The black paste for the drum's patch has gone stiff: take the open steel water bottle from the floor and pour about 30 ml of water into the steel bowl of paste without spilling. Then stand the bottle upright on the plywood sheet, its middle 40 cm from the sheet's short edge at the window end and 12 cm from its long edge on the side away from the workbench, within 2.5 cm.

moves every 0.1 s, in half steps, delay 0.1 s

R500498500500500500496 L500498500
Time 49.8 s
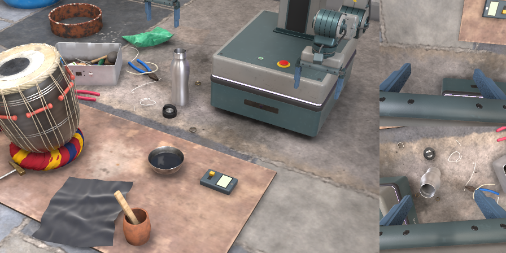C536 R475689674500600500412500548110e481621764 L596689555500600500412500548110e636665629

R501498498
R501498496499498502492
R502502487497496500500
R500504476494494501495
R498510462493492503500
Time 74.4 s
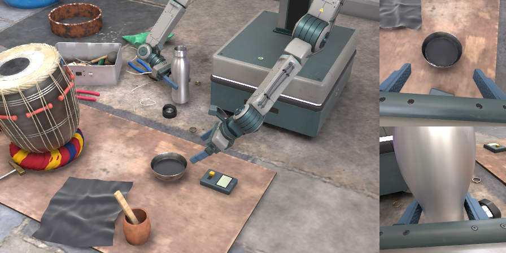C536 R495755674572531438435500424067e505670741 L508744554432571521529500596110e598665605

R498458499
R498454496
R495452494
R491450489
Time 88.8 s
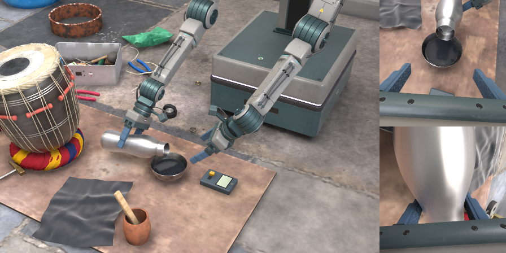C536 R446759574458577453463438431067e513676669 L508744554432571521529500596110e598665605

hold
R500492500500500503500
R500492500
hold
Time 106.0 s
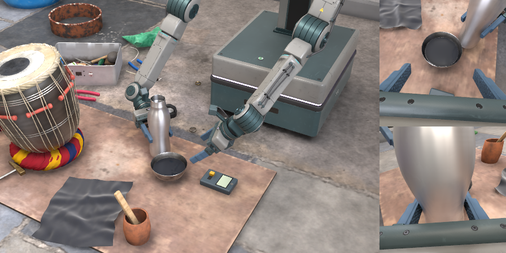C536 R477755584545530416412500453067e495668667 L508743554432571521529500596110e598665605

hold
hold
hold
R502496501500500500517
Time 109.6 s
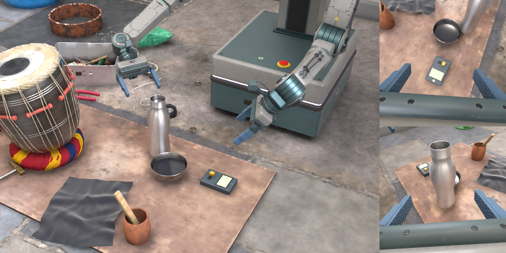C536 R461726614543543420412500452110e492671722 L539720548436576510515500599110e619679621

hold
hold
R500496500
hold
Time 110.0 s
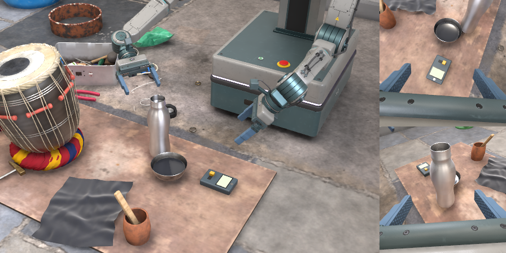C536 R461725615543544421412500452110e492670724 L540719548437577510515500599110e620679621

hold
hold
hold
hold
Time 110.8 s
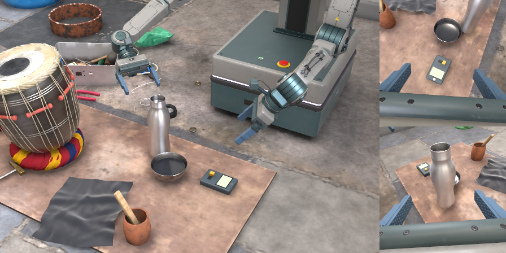C536 R461725615543544421412500452110e492670724 L540719548437577510515500599110e620679621

hold
hold
hold
hold
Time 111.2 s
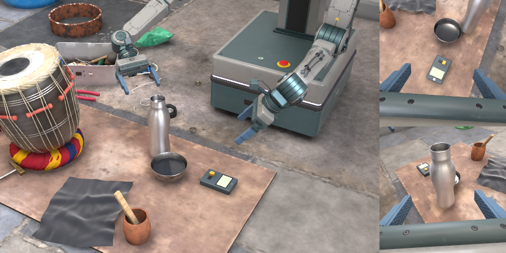C536 R461725615543544421412500452110e492670724 L540719548437577510515500599110e620679621

hold
hold
hold
hold
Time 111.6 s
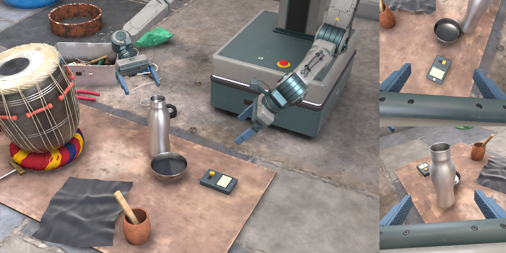C536 R461725615543544421412500452110e492670724 L540719548437577510515500599110e620679621

done
